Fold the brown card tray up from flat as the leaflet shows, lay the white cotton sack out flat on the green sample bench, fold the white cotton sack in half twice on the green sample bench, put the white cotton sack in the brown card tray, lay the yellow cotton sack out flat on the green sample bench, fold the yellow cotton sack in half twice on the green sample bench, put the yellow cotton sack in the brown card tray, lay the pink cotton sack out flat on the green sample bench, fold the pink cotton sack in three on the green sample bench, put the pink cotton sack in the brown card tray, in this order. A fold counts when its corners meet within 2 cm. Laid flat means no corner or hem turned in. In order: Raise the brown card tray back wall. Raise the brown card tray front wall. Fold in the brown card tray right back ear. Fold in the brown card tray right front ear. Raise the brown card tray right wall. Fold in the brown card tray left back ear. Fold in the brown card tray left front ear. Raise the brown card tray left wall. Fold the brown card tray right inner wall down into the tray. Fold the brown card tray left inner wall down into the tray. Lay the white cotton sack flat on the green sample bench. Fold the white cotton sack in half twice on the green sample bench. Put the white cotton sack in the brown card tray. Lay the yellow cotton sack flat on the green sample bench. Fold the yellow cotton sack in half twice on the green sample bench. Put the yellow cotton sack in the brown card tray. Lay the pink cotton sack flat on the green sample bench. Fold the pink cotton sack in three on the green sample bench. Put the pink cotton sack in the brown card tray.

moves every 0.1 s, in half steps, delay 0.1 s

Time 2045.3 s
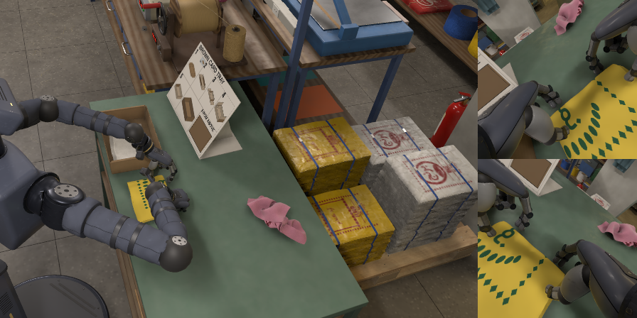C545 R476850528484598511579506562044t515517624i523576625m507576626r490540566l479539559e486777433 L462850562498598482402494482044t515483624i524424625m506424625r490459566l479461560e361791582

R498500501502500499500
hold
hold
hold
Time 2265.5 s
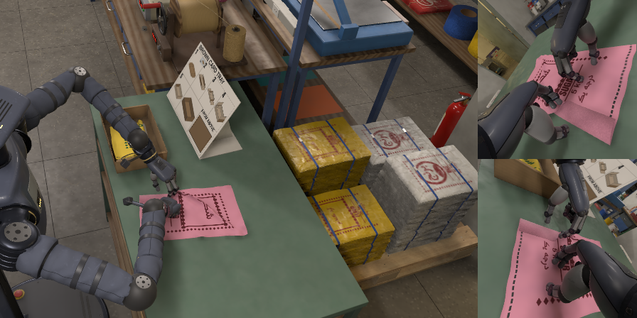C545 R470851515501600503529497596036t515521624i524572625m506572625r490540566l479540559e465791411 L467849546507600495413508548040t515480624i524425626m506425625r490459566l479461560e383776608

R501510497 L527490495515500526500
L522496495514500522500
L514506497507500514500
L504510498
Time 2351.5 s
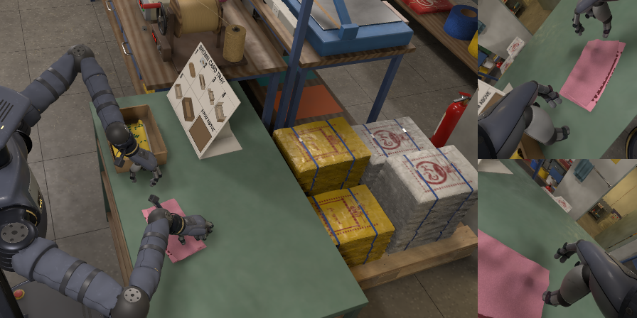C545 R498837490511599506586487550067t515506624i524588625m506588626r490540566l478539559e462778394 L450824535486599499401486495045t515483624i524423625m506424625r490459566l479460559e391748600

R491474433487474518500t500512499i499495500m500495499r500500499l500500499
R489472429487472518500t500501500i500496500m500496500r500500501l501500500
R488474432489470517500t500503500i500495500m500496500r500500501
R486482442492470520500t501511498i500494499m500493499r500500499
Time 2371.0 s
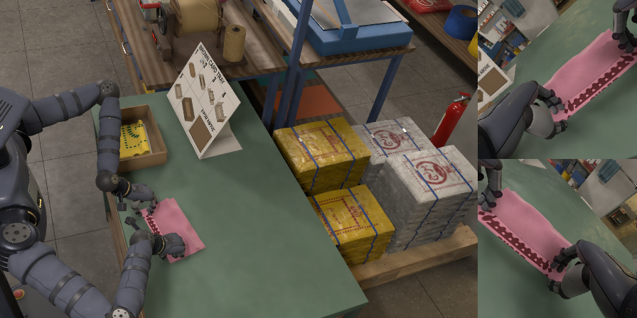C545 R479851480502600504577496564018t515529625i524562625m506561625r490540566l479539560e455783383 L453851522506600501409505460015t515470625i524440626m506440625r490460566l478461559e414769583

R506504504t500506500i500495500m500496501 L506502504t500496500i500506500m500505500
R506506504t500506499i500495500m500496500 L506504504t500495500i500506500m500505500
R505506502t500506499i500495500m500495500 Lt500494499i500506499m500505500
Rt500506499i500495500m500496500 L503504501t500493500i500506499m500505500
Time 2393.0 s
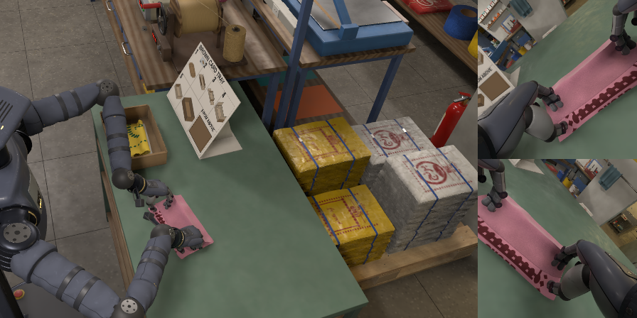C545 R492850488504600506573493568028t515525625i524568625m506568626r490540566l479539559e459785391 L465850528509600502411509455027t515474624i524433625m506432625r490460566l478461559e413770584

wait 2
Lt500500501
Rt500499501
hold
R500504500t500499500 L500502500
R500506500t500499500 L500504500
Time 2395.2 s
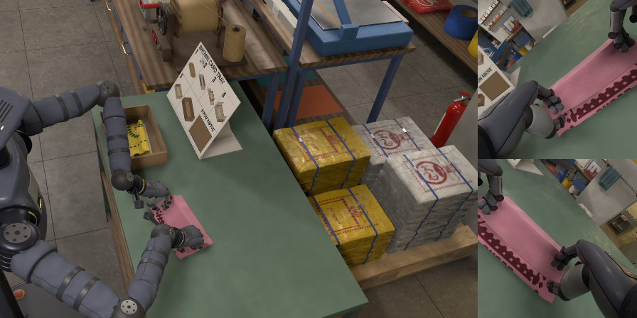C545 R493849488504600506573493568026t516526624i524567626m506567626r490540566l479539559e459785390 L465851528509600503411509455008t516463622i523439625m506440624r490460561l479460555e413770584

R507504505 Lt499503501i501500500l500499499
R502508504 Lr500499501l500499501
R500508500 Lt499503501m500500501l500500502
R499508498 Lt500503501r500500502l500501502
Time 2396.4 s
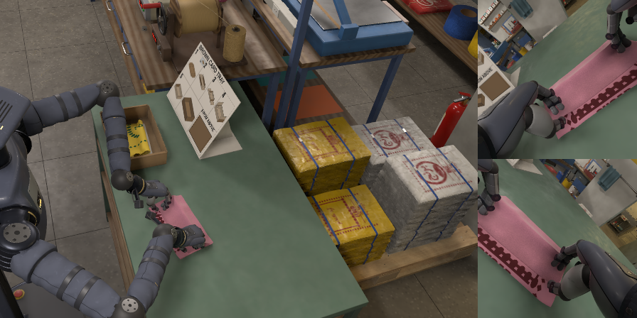C545 R494850489504600506573492568026t515526624i524567626m506567626r490540566l479539559e460785392 L465850528509600503411509455011t515465623i524439625m506440625r491459564l479461558e413770584

L501504502497500504500
R500510500499500503500
R500510500499500503500 L502504499499500503500
R500510500498500501500t502499500
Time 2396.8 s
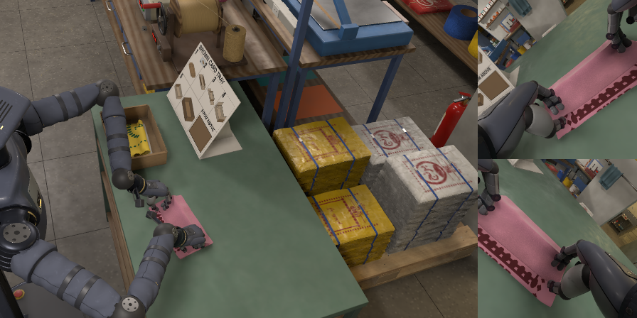C545 R494850489503600506573494568025t514527625i524567626m506567626r490540566l479539559e460785392 L465850528508600501411507454011t515465624i524439625m506440625r491459564l479461558e413770584

hold
L501504502
Rm500501499
R500508500 Li497494501m498493501
Li497487501m498489500
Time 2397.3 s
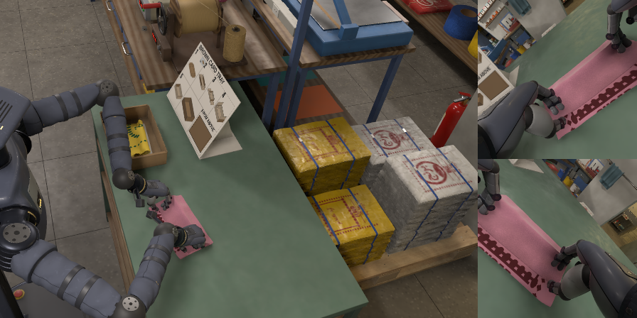C545 R494850489503600505573494568026t515527624i524567626m506567625r490540566l479539559e460785392 L465850528507600501411507454011t515466624i524439625m506441625r491459564l479461558e413770584

Li497487501m498489500
Rm500500501 Li499487500m499488500
Li500487500m500487501
Rt502499500 Lm500486501
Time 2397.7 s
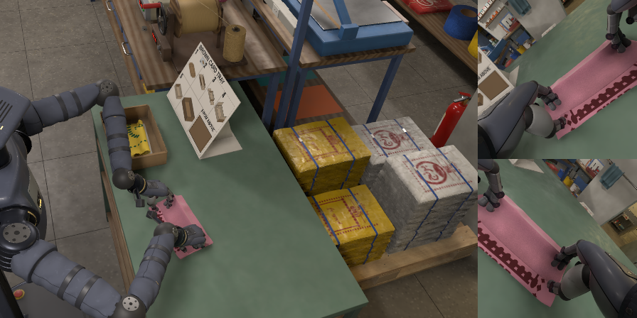C545 R494850489503600505573495568026t515526624i524567626m506568625r490540566l479539559e460785392 L465850528507600501411507454026t515466624i521422626m504427625r491459564l479461558e413770584

hold
hold
hold
L500504500
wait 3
Rt501499501i499501500
Ri497514500m498512500
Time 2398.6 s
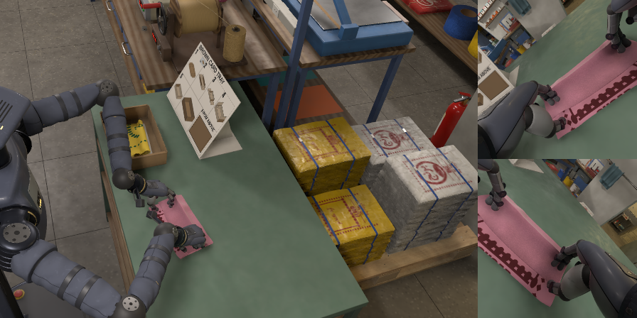C545 R494850489503600505573494568026t515526624i524567626m506567625r490540566l479539559e460785392 L465850528507600501411507454036t515466624i521415626m504415626r491459564l479461558e413770584

hold
Ri498514500m498512500
Ri499508500m499510500
hold
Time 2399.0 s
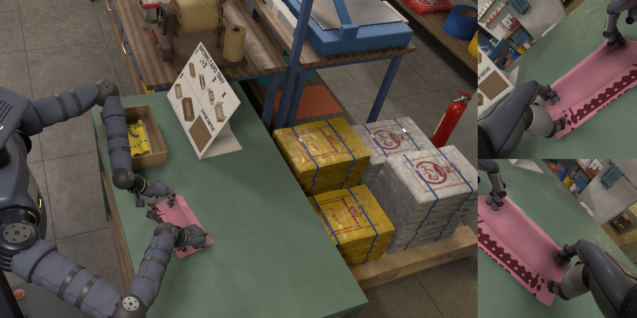C545 R494850489503600505573494568040t515526625i521583626m504580625r490540566l479539559e460785392 L465850528507600501411507454036t515466624i521415626m504415626r490459564l479461558e413770584

Rm500504500
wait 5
R500510500498500501500 L501504502499500503500
hold
R500510500499500503500
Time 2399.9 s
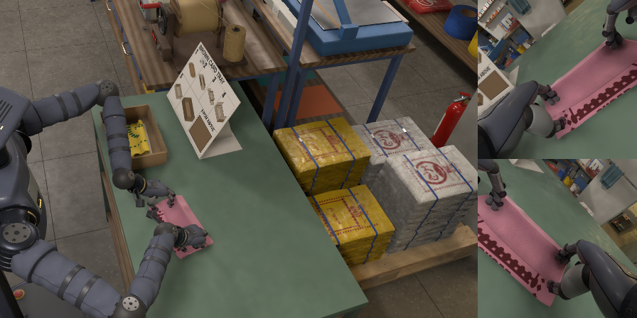C545 R494850489503600505573495568044t515526625i521586626m504585625r490540566l479539559e460785393 L465850528506600501411506454036t515466624i521415626m504415626r490459564l479461558e413770585

hold
hold
Li500492500m500491500
Li500491500m500485500
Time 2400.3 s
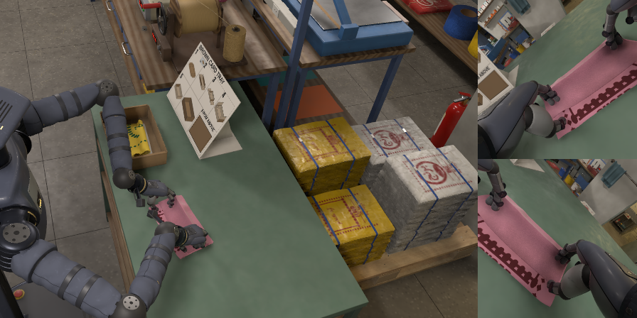C545 R494850489502600504573496568044t515526625i521586626m504585625r490540566l479539559e461784393 L465850528506600501411506454036t516466624i521415626m504415626r491459564l479461558e413770585

Li500492500
Li500493500
Li500494499
hold
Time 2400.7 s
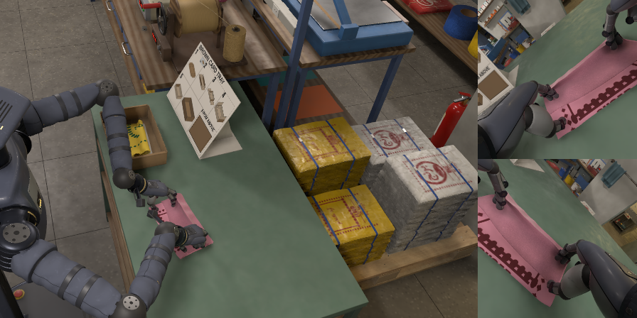C545 R494850489502600504573496568044t515526625i521586626m504585625r490540566l479539559e461784393 L465850528506600501411506454048t516466624i521404626m504401626r490459564l479461558e413770585

hold
Li500499500
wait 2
Ri500508500m500515500
hold
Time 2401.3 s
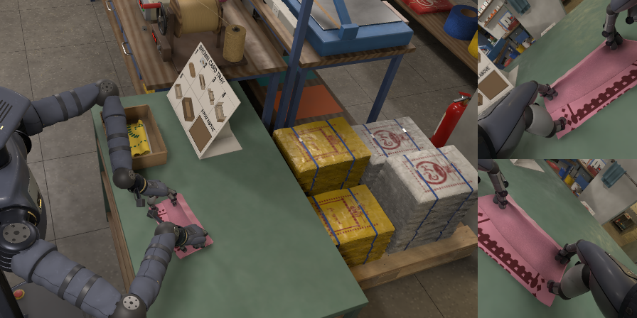C545 R494850489502600504573496568044t515526625i521586626m504585625r490540566l479539559e461784393 L465850528506600501411506454051t516466624i521400625m504401626r490459564l479461558e413770585

Ri500508500
Ri500506499
Ri500506500
hold
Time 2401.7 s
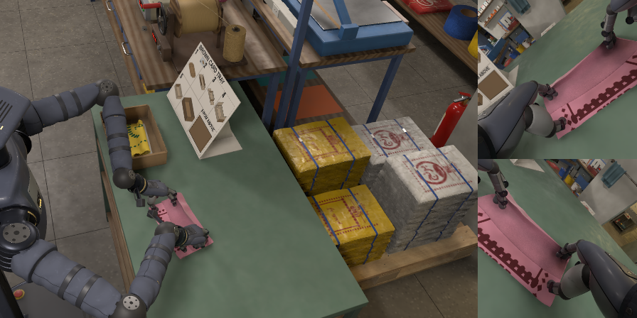C545 R494850489502600504573496568056t515526625i521595626m504600625r490540566l479539559e461784393 L465850528506600501411506454051t516466624i521400625m504401626r490459564l479461558e413770585

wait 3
R499508498
R499506498 L500502500
R500504500 L500500500
R500498500 L502494499
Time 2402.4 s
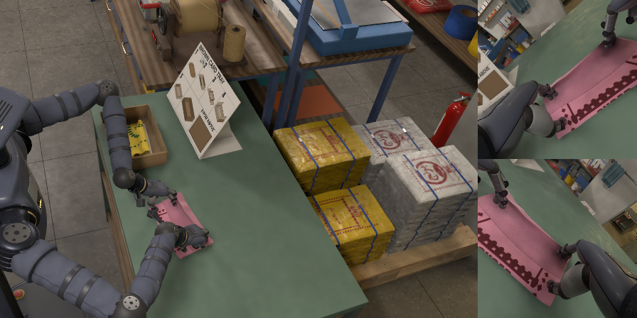C545 R494850489501600504573496568058t515527625i521600626m504600625r490540566l479539559e461784393 L465850528506600501411506454051t516466624i521400625m504401626r490459564l479461558e413770585

R500486500 L500482500
R500500500 L500500500
hold
hold
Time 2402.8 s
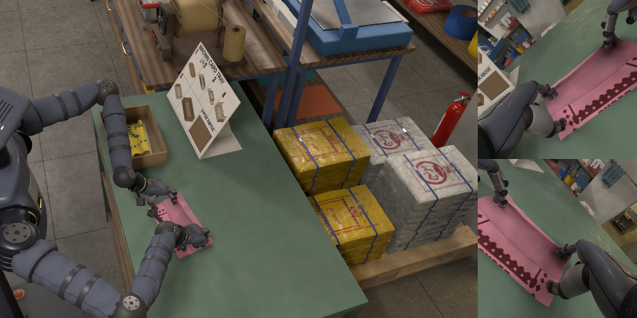C545 R495849489502600504573496568059t516526625i521600626m504600625r490540566l479539559e461784393 L465849528506600501411506454053t515468624i521400625m504400626r490459564l479461558e412769585

hold
hold
R500472500 L498474501
R500450500 L498450501
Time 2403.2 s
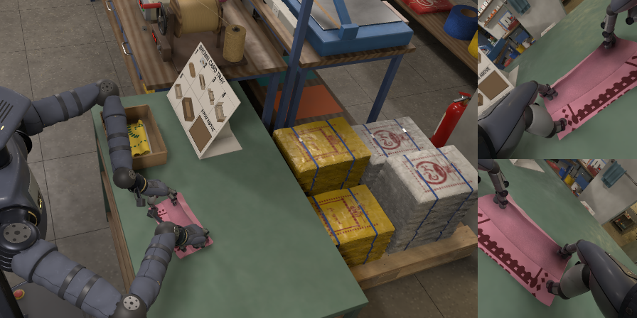C545 R494850489501600504573496568060t516525625i521600626m504600625r490540566l479539559e460784393 L465849528506600501411505454053t515468624i521400625m504400626r490459564l479461558e413770585

R498460501 L498460501e494474505
Le498488501
R502506499 L502504499
hold
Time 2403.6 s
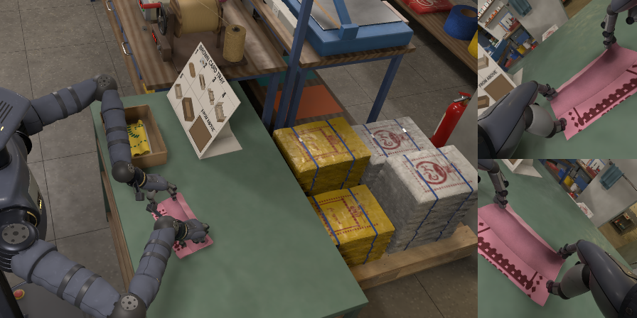C545 R494843489502600504573496568060t516525625i521600626m504600625r490540566l479539559e461782392 L465843528506600501411506454053t515468624i521400625m504400626r491459564l479461558e411766586

hold
R498498501
hold
L498500501
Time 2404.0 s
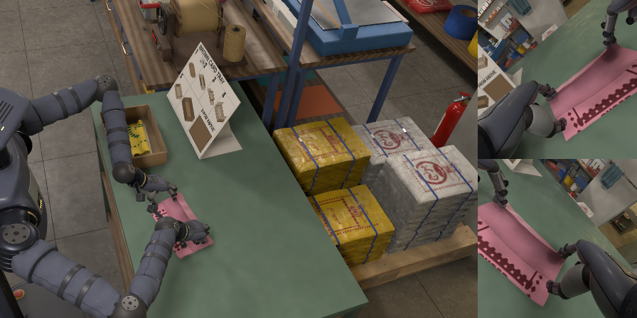C545 R495843489501600504573496568060t516525625i521600626m504600625r490540566l479539559e461782392 L465843528506600501411506454053t515468624i521400625m504400626r490459564l479461558e412766586

R498496501 L498498501
R498494501 L498496501
R498494501
hold
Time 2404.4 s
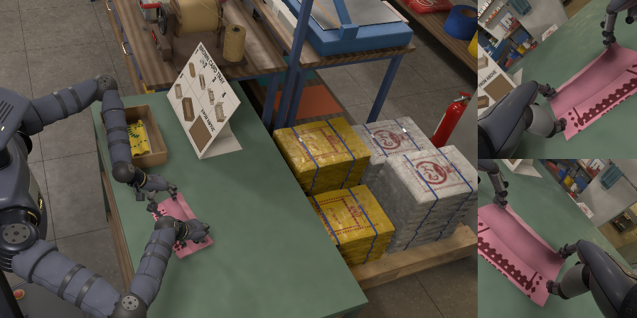C545 R494843489501600504573496568060t516525625i521600626m504600625r490540566l479539559e461782392 L465843528506600501411506454053t515468624i521400625m504400626r490459564l479461558e411766586

hold
R499500498t499493500i503500500m502499500 L499498498t500507500i503502500m502501500r500501502l500500501
R495498496t499489500i503492500m502490500 L495498496t500518500i503510500m502509500
R490498494i502490500m502488500 L489496492i502512500m502511500l500500501
R487496491t500494499i501491499m501488500 L487496491i500512500m501511500
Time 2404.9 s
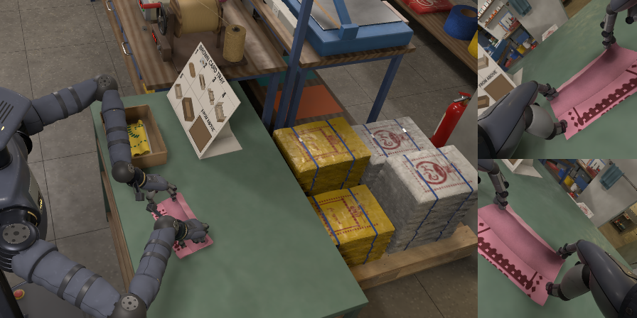C545 R494842489501600504573496568062t515520625i523597626m505597625r490540566l479539559e460782391 L464843528506600501411506454056t515475625i523404625m506403626r491460566l479461559e412766586

R487496491i500491499m500488500 L487496491i500512500m500512500
R489496492i500490500m500495500 L489496492t500496499i500501500m500501499r499500499
R490498494i500495500m500495500 L492498493t501481497i500506500m500506499r500499498l500500498
R493498495t500499500i501500500m500499500 L493498495t500499500i500502500m500502500r500499500l501500500
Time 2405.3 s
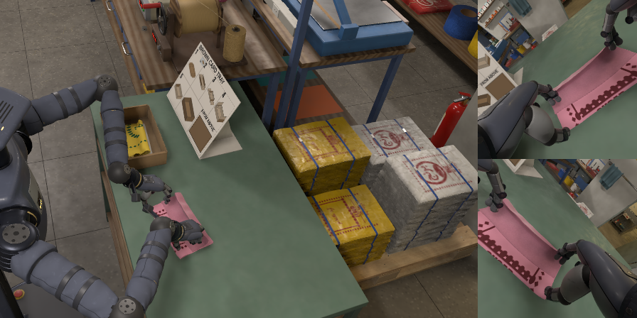C545 R491841487502600504573496568054t515514624i524584625m506582626r490540566l479539559e459781389 L462842526506600501411506454053t515485624i524418625m506417625r490460566l479461559e412766585

Rt500509500i500497500m500494499r500500499l500500499 Lt501487498i499512499m500512499r500500499l500500499
R497500499t500501500i500497500m500498500r500500501l501500500 Lt499511501i500501500m500502500r500500501l500500501
Rt500509499i499494500m500495499r500500499l500500499
R500500500t500496500i500499500m500501500r500500501l500500501
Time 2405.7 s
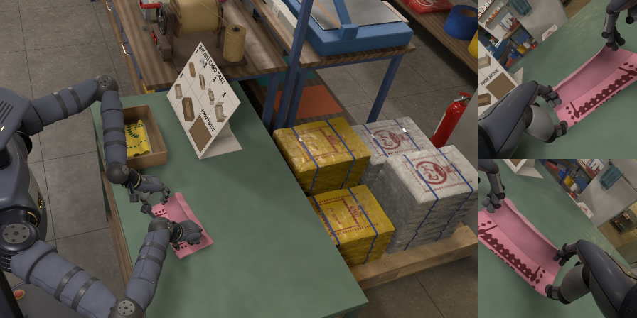C545 R490841486502600504573496568046t515518624i524580625m506578625r490540566l479539559e459781388 L461842525506600501411506454035t516474623i523425625m506424625r490460565l479461559e412766585

R500500500t500501500i500496500m500496500 Lt500500501i500503500m500504501
R497502499t500503500m500498500r499500500l501500500 L499502498t501489499i500506499m500505499r500500499
R495504498t501518497i499491499m500492498r500500498l500500498 L499504498499502498500t500497500i500503500m500502500r499500500
R494506496500502500500t500504500i500497500m500498500r500500499l500500499 L498506501t501490498i500505499m500505499r500500499
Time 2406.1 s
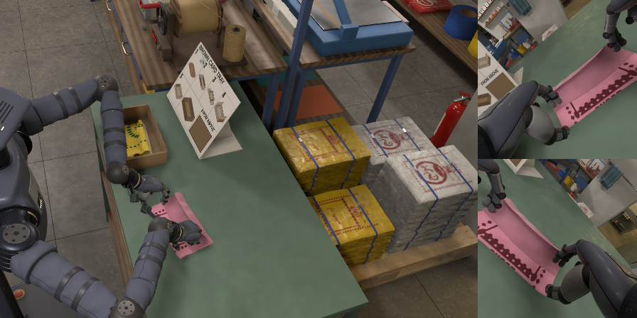C545 R490841486501600504573496568041t515519624i524576625m506575625r490540566l479539560e459782388 L461842525506600501411506454041t515481624i523425625m506424625r490460566l478461559e412766585

R491508496t499495501i500501500m500501501r500500501l500500501 L498508501500502500500t500503501i500500501m500501501r500500501
R491508496502504499500 L497508499502504499500
R491508496r500500501 L499508498
R490510494499502498500 L499510498500502500500m500499500
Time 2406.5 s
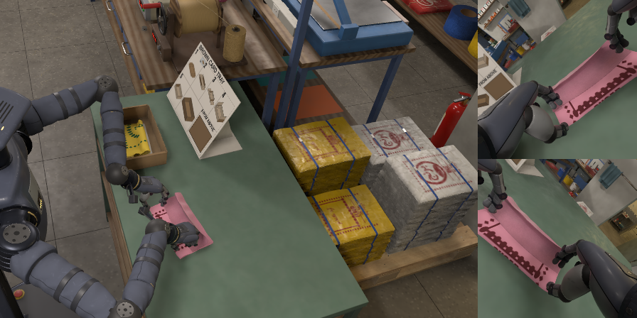C545 R488843485502600505574495567038t515521624i523574625m506574625r490540566l478539560e458783387 L461843525507600501410507456037t515478624i523426626m506426625r490460566l478461559e412767585

R491512496499502498500 L498512501500502500500t500501500
R494518496 L498518501
R497524499 L500524500
R499526498e500506504 L500524500
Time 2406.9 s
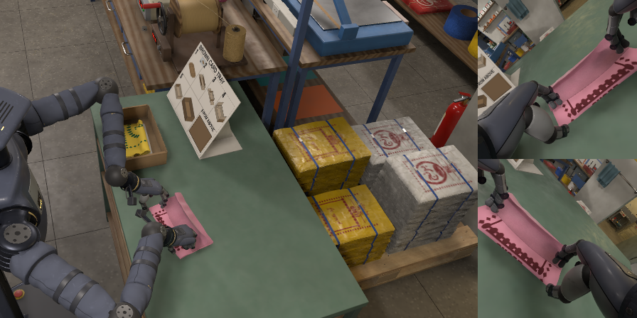C545 R487846485503600505575495566040t514520625i523575625m506574625r490540566l478539560e457784387 L460846525507600501410507458040t515480625i523426626m506426625r490460566l478461559e412769585

R500520500 L500518500
L500510500
R498502501
hold
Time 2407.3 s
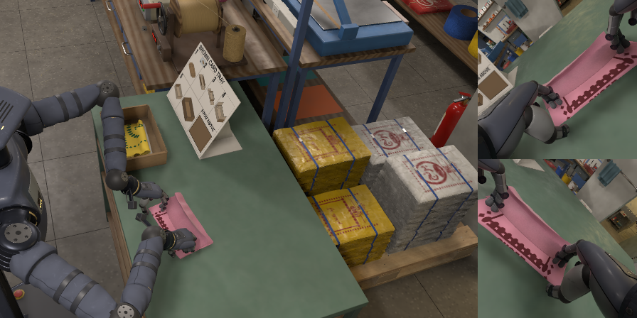C545 R487850484503600505575495566040t514520625i523575625m506574625r490540566l479539560e457786387 L460850525507600501410507458040t515480625i523426626m506426625r490460566l478461559e413771585

hold
R500502500 L500502500
R500506500 L500506500
R498510501 L500508500
R498510501t501500500 L500510500
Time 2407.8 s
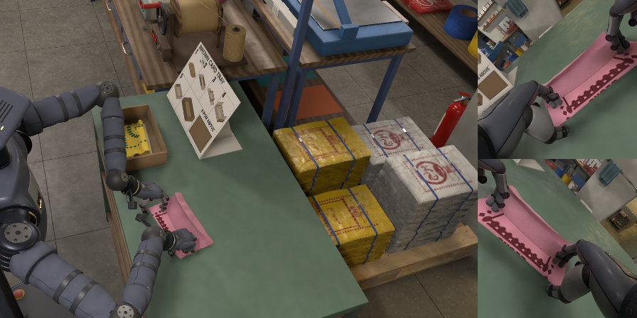C545 R487850485503600505575495566040t514519624i523575625m506575625r490540566l479539560e457786387 L460850525507600501410507458040t515480625i523426626m506426625r490460566l478461559e413772585

R500512500
Rt502499500 Lt500501500
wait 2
Rt503499501 Lt501502500
L501508502501500502500
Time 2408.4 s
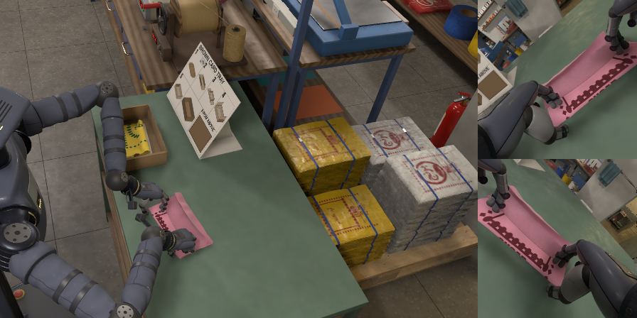C545 R486851485503600505575495566040t514520624i523575625m506574625r490540566l479539560e457786388 L460850525507600501410507458039t515480624i523426626m506426625r490460566l478461559e413772585

R500510500499502503500 L501508502499500503500
L501508502497500504500
R500510500t504499500 L501508502499500503500
R500510500500500500500t504499500 Lt501502501
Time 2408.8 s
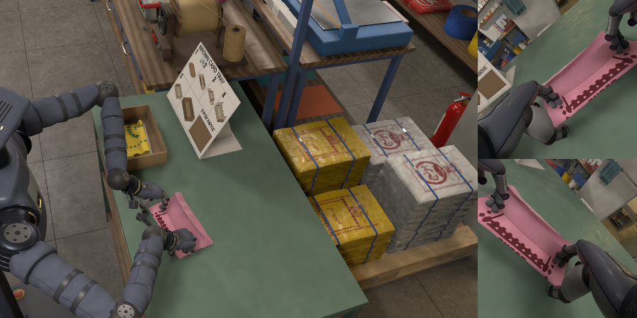C545 R486851485502600504575496566040t514520624i523575625m506574625r490540566l479539560e458786388 L460851525505600500409504458040t515480624i523426626m506426625r490460566l478461559e412772585

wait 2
Rt502502500i500497500m500497500 Lt500499500i500505499m500503500
R499510498t501504500i500495500m500495500 L497508499t500496500i500507499m500505500
R496510497
R495510496t500504500i500495500m500496500 L496508497t500496500i500504500m500504500
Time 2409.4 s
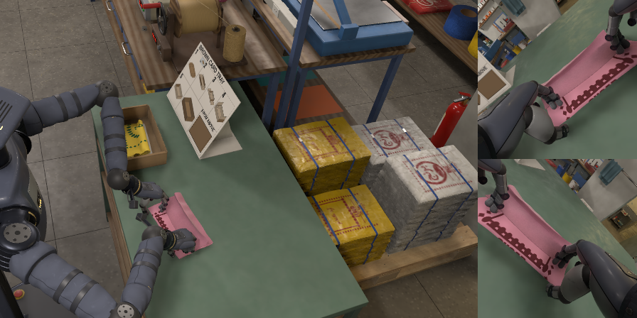C545 R486851485502600504575496566037t515520624i523572625m506572625r490540566l479539560e458786388 L460851525505600500409504458035t515479624i523430625m506428625r490460566l478461559e412772585

R496510497t501504500i500495500m500496500 L496508497t500496500i500504500m500504500
R496510497t501504500i500495500m500496500 L496508497t500496500i500504500m500504500
R496510497i500495500m500496500 L497508499t501496500i500504500m500504500
R495510496t501504500i500495500m500496500 L497508499t501496500i500504500m500504500
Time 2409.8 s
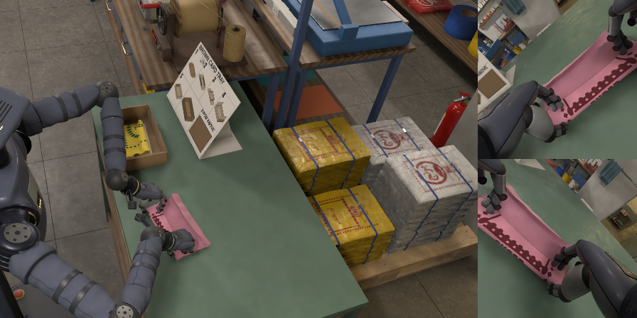C545 R485851484502600504575496566028t514524624i523566625m506567625r490540566l479539560e457786387 L459851524505600500409504458026t514475624i523436625m506433625r490460566l478461559e412772585

R495510496i500495500m500496501 L496508497t501496500i500504500m500504500
R496510497t501503501i500495500m500496501 L496508497t501496500i500504500m500504500
R495512496t501504501i500495500m500496501 L496508497t501496500i500504500m500504500
R495512496t501505500i500494500m500495500 L496508497t501496500i500504500m500504500
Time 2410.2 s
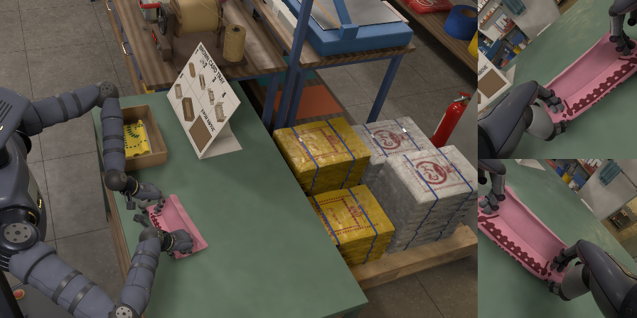C545 R485851484502600504575495566019t514527624i524560626m506562625r490540566l479539560e457786386 L459851524505600500409504458017t514471624i523440625m506438625r490460566l478461559e413772585

R495512496t501506500i500494500m500495500 L496508497t501495500i500505500m500504500
R495512496t501506500i500494500m500495500 L496510497t501495500i500505500m500504500
Rt501506500i500493499m500495500 L496510497t501495500i500506500m500504500
Rt501507500i500493499m500495500 L497510499t501494500i500506500m500504501
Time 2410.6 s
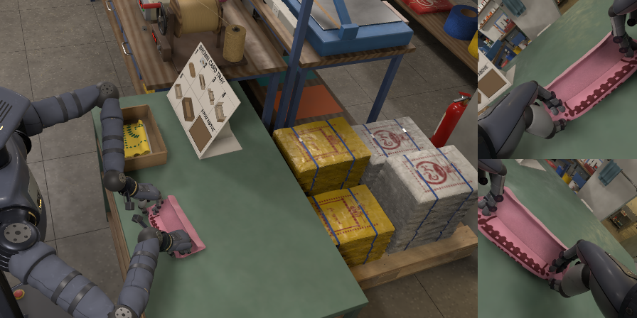C545 R484851483502600504575495566008t514532625i524554626m506556625r490540566l479539560e456786386 L458851523505600500409505458010t514468624i524444626m506442625r490460566l478461559e413772584

Rt501507499m500495500 L498510501t501494500i499507499m500504500
R501510497t501506499m500495500 Lt501494500i499507498m500505500
Rm500499500 Lt501493499m500505500
Rt501510497i498495498m500498498r500500499l500500499 Lt501492499m500505500
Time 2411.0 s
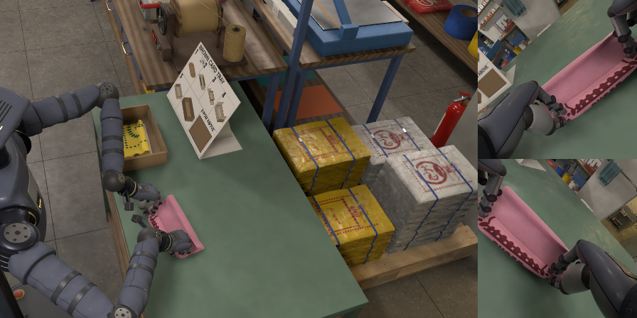C545 R483850483502600504575495566002t514534625i525550625m506552626r490540566l479539560e456786386 L457851523505600500409505458001t514464625i524451625m507446625r490460566l478461559e413772584

Rt502515496i498493498m499496498r500500497l501500497 L501510502t500491499m499500500
Rt502516495i497493497m499495497 Lt501493498m499502499r500500499
Rr500500497l501501497 Lt501488496i499503499m499505498r500500498l500500498
Ri497492497m500495498r500500497l501500497 Lt502486495i498505498m500507497r500500497l501500497
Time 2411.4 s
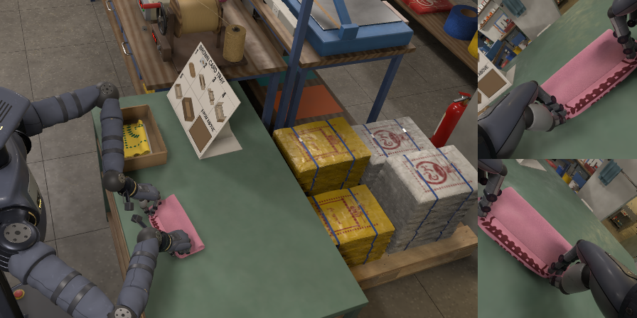C545 R483851483502600504575495566000t514536625i525550626m506552625r490540564l479539558e456786386 L458850523505600500409505458000t514461626i524452625m506448625r490460566l478461559e413772584

Rr500500497l500500498 Lt502485495r500500497
Rt503522492i496488495m500492496r500500497l500500498 L499508503t502479492i497508497m499510496r500500497l501499497
Rt504526489i495487494m499490494r500500497l500500498 Lt503475489i497509495m499511494r500500497
R501508497t504527489i495487494l500501498 L499506503r500500497l500500498
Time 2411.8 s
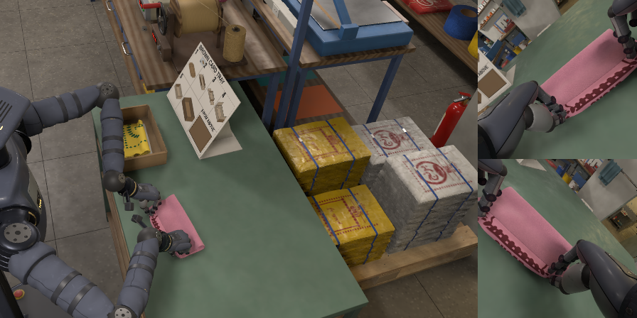C545 R483851483502600504575496566000t514536625i525550626m506552625r490540560l479540555e456786386 L458851523505600500409505458000t515460625i523454624m507448625r490460563l479460556e413772584

R502504499m499490495r500501498l500501498 L499504503t504478490i497509496m499509495r500500497l500500498
R502492499r500501498 L501490502l500500498
R502474499l500501499 L500474500r500499497l500499498
R502464499r500501499l500501499 L500464500l500499498
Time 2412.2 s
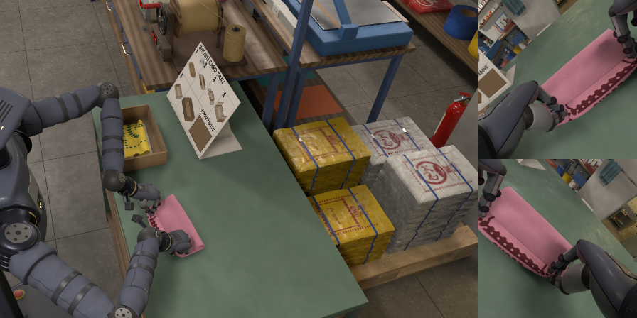C545 R483850483502600504575496566000t514536625i525549625m508552625r490541558l478541552e456786386 L458850523505600500409504458000t516456624i525454624m508451624r490460559l479460553e413772585

R500464500 L498464501
R498476501r499501499 L500476500r499499499l500499499
R500490500r499501499 L500492500
Rr499501499 Lt500496499i497498500m498501500r500499501l500500501
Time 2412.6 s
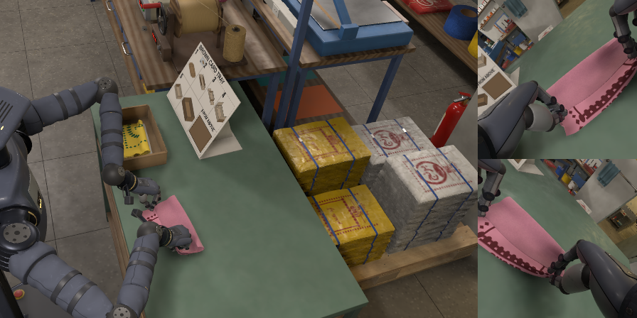C545 R483843483502600504575496566000t515536625i525549625m508552625r490542557l478542551e456783385 L457843523505600500410504458000t516456624i526454624m508451624r490459557l478459551e412768586

Lr500500503l501501503
Rr500501500 Lr500501504l501502504
Lt502483493i497507497m499508496r500500502l501501502
Lt502481492i498509496m499509495r500499499l500500499
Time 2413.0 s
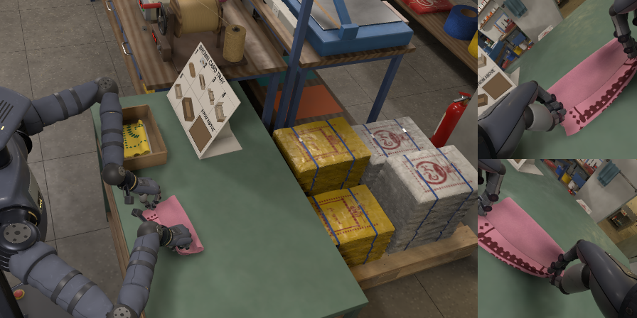C545 R484843483502600504575496566000t515536625i525549625m508552625r490542556l478542551e456783385 L458843523505600500409504458000t515457624i523450625m506450625r490459560l479460554e412768586

Lr500499498
Lt502483493i498508497m499508496r500499498l500499498
Lm499508496
Lt502485493i497507497m499507496r500500499
Lt501488495i497506497m498506497
Lt501487495
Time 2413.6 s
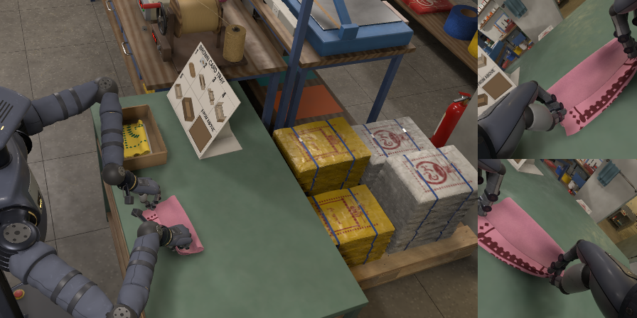C545 R484843483502600504575496566000t515536625i525549625m508552625r490543556l478542551e456783385 L458843523505600500409504458000t516456624i524450625m507451625r490458558l478459552e412768586

Lt502483493i497508497m498508496
Lt503480491i497510496m499509495
Lt503481492i498510496r500499499
Lt503483493i498509496m500508496
Lt502484493m500507496
Lt502486494i497508497
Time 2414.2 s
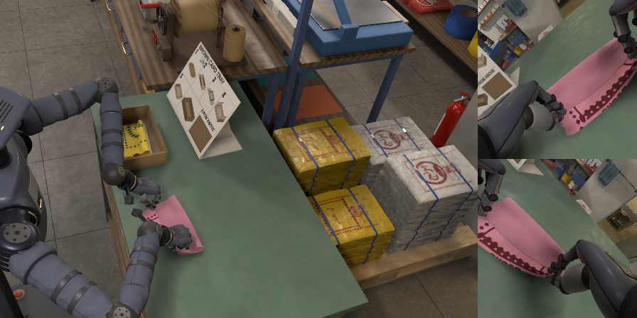C545 R484843483502600504575496566000t515536625i525549625m508552625r490543556l478542551e456783385 L458843523505600500409504458000t515455624i524450625m506451625r490457557l478459552e412768586

hold
Li498508497m499507496r500501500
Lt501487495i498507497m499506497
Lr500501501
Lt502486494i498508496m500507496
Lt502485494
hold
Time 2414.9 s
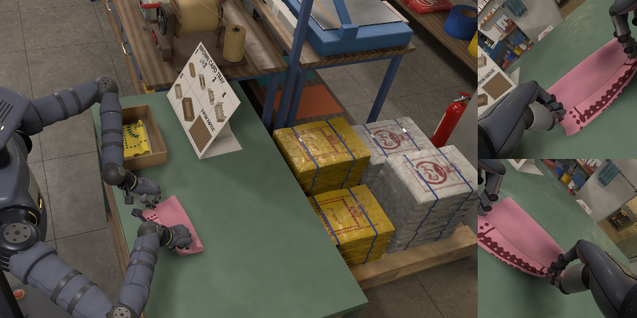C545 R484843483502600504575496566000t515536625i525549625m508552625r490543556l478542551e456783385 L458843523505600500409504458000t515455624i523450625m506451625r490458558l478459552e412768586

Lt502484493i497508497r499499499
hold
Lt501491495i498504498m499502497r500500501l500500501
L499500498500502500500t500507500i501492500m500490500r500502504l501502503
L498500496t500521501i502483501m500484501r500503505l501502506
L498500496500502500500t500523502i501483501m500480502r500501506l500501503
